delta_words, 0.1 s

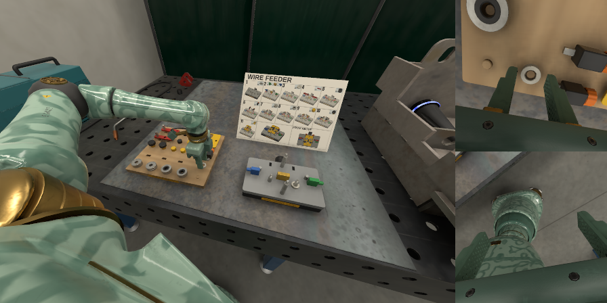R 305 156 14, 0 100 0, 82 0 -57, 110. L -99 441 398, 0 100 0, 24 0 97, 35. Base. Head 35 44. Camera 489, 0 70 72, 100 0 0

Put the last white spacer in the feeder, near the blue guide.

R right 0 L down 8 B500500500
